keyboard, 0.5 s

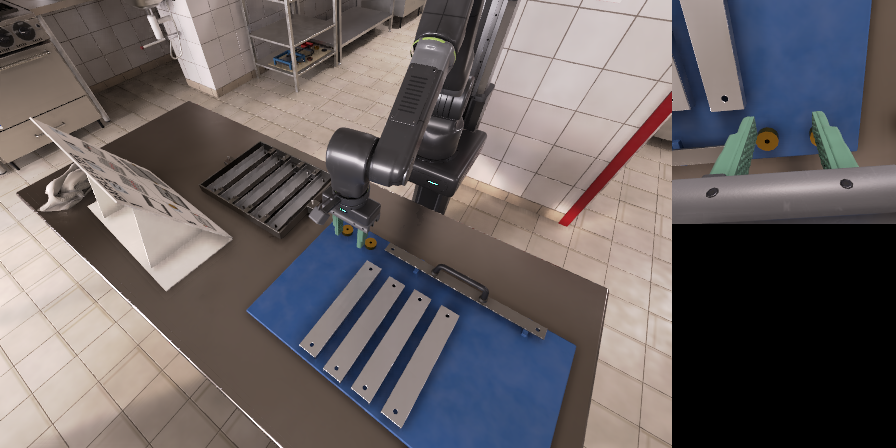R 19 541 406, 0 100 1, -80 -1 60, 49. Base. Camera 1510, -2 78 63, 100 2 0

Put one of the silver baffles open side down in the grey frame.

> d27 f39 s63
